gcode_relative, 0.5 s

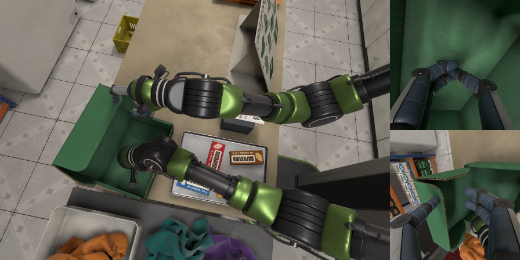R 796 -5 223, 61 -1 -80, -80 1 -61, 43, tips 0 -36 146, 12 24 146, -12 25 147. L 785 109 16, 18 -4 -98, 96 22 17, 0, tips 0 -1 141, 12 -2 143, -12 -1 144. Base. Camera 590 201 727, 3 -34 -94, -97 -24 5

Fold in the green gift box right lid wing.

T1 G91 G1 X15.7 Y-2.4 Z29.1 A0.0 B0.0 C0.0 S43.3
